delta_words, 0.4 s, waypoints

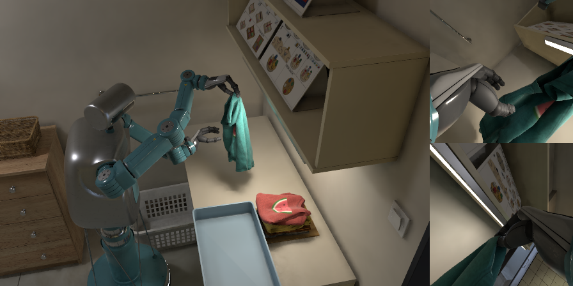R 69 840 1471, 73 61 -30, 56 -79 -24, 0, tips 13 38 126, 18 49 125, 5 49 126. L -22 1065 1491, 99 0 13, 13 0 -99, 51, tips 15 -14 125, 21 -80 125, 4 -80 125. Base. Camera 1378, -2 60 80, 100 3 0

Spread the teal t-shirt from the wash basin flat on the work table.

R right 0t504523491i502488495m500494497 L right 28 away 3 tipaway 0 open 1t500500500i500501500m500500500 B500500500
